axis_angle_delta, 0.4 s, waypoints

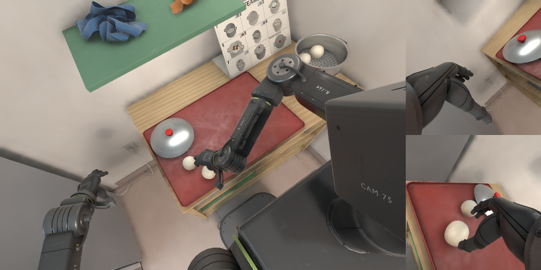R 361 92 77, 0 0 -100, 87 49 0, 61, tips 13 2 105, 20 76 105, 5 76 106, -8 34 55, -18 33 50. L 449 406 208, 9 -1 -100, -99 14 -9, 81, tips 13 10 103, 18 -89 104, 3 -90 105, -11 -90 102, -24 -88 86. Base. Camera 133 146 793, 44 -15 -89, -53 -84 -13

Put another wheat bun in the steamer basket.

right position: 0.0 -0.2 -1.2; gripper: 7.2; thumb: 0.0 -0.7 0.0; index: -0.1 0.6 0.0; middle: 0.0 0.7 0.0; ring: 0.0 -0.1 -0.1; little: 0.1 0.1 -0.1
left position: 0.0 0.0 0.0; rotation: 0.49 0.60 0.63 0.6
base: 0.0 0.0 0.0
